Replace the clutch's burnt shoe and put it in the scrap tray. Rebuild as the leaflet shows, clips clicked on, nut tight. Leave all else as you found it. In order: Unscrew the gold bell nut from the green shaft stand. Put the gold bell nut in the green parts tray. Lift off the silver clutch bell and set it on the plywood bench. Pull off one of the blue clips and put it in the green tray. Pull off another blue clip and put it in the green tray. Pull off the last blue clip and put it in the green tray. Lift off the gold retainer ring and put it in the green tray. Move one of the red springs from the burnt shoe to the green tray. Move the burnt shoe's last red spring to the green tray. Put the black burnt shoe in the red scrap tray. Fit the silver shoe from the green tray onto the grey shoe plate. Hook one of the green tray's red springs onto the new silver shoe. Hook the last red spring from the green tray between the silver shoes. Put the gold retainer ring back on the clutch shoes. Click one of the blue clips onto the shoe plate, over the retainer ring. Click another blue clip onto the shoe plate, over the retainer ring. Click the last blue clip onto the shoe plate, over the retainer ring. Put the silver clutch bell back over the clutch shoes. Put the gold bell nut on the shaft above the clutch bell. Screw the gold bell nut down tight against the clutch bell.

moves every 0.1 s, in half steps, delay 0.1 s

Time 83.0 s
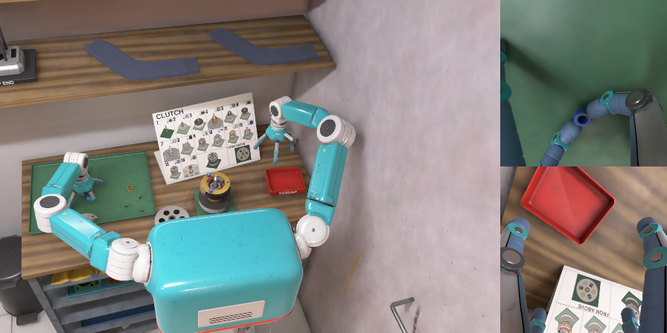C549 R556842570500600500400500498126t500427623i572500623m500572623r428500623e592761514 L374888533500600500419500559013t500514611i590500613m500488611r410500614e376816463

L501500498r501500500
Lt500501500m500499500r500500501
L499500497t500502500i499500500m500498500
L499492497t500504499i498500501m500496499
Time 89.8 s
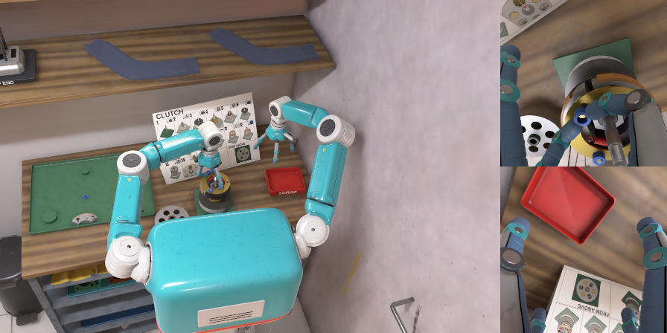C549 R556842571500600500400500498126t500427623i572500623m500572623r428500623e592761514 L493850541500600500577500564011t500512611i580500620m500488611r418500619e434800498

L501478498i498500501r505500503
L501478498
hold
L499494497
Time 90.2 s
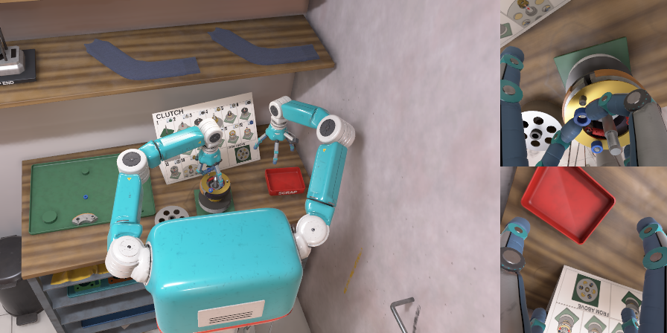C549 R556842571500600500400500498126t500427623i572500623m500572623r428500623e592761514 L493846541500600500577500564011t500512611i578500621m500488611r423500622e435798498

hold
hold
L494476498t500482484i499500500m500526474
L482456495500498500500t500486488i498500501m500522480r501500500
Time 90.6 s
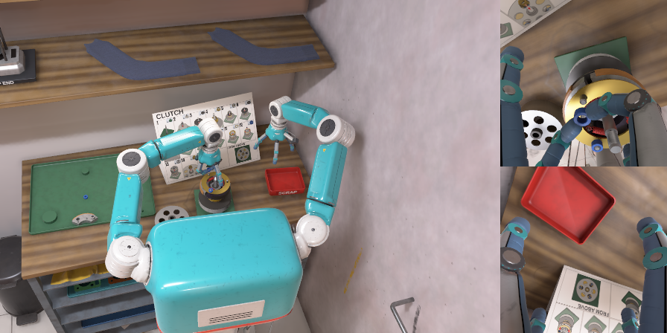C549 R556842571500600500400500498126t500427623i572500623m500572623r428500623e592761514 L493846540500600500577500564011t500512611i578500621m500488611r424500622e434798498

L454452490500490500500t500489492i497500501m500517486
L426462486500482500500t500493495i497500501m500512491r501500500
L405480481500472500500t500494496m500509493
L397496479500466500500t500495497m500507495
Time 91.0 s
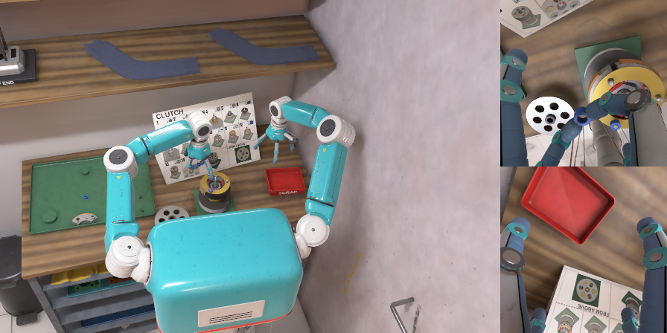C549 R556842571500600500400500498126t500427623i572500623m500572623r428500623e592761514 L481837538500600500570500571011t500513611i574500622m500488611r426500622e425793496

L397512479498464499500t500496498i501500499m500506496r499500500
L399522480498464499500t500497498i503500499m500505497r497500499
L402530479499464502500i505500498m500504497r495500498
L403536480499464502500t500498499i507500497m500503498r494500497
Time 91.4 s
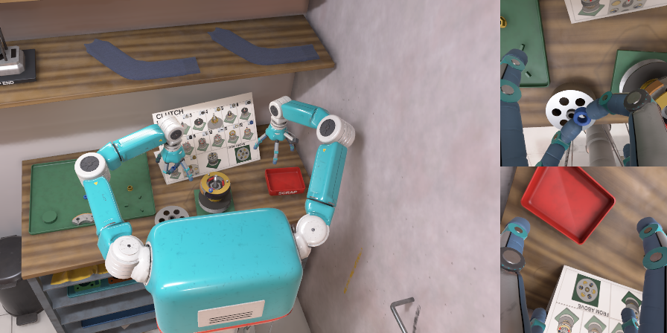C549 R556842571500600500400500498126t500427623i572500623m500572623r428500623e592761514 L458841534501600500549499587011t500513611i576500622m500488611r424500622e405795489

L403538480500464500500i507500496r493500496
L403538480500466500500i507500496r494500496
L402538479499466502500i506500497r494500497
L403540480499464502500i505500497m500503498r495500497
